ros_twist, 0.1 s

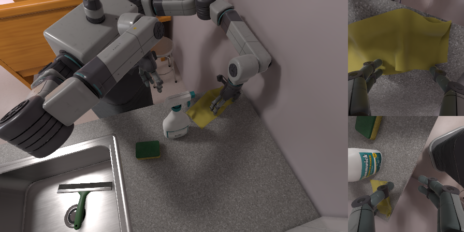R 381 -74 1040, 24 -9 -97, -91 32 -26, 51, tips 0 -34 145, 12 34 147, -12 33 147. L 667 47 930, -1 -2 -100, 52 86 -2, 99, tips 0 59 146, 12 -57 147, -12 -58 147. Camera 664 -423 1602, -23 41 -88, 88 47 -1

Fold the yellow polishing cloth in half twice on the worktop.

right_twist: {linear: {x: 0.000, y: 0.000, z: 0.000}, angular: {x: 0.00, y: 0.00, z: 0.00}}
right_gripper: {position: 0.051}
right_thumb: {thumb_x: 0.000, thumb_y: 0.000, thumb_z: 0.000}
right_index: {index_x: 0.000, index_y: 0.000, index_z: 0.000}
right_middle: {middle_x: 0.000, middle_y: 0.000, middle_z: 0.000}
left_twist: {linear: {x: 0.000, y: 0.000, z: 0.000}, angular: {x: 0.00, y: 0.00, z: 0.00}}
left_gripper: {position: 0.100}
left_thumb: {thumb_x: 0.000, thumb_y: 0.000, thumb_z: 0.000}
left_index: {index_x: 0.000, index_y: 0.000, index_z: 0.000}
left_middle: {middle_x: 0.000, middle_y: 0.000, middle_z: 0.000}
